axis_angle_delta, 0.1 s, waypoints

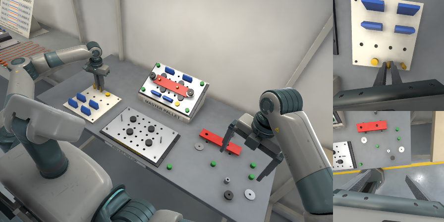R 402 -420 313, 0 0 -100, -25 -97 0, 128. L 618 449 47, 0 0 -100, -26 97 0, 15. Base. Camera -45 -347 867, 64 31 -71, 52 -85 9

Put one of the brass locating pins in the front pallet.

right position: 0.0 -0.1 0.0
left position: -0.6 -2.3 3.6; rotation: -0.16 -0.37 0.92 0.8; gripper: 0.0
base: 0.0 0.1 0.0
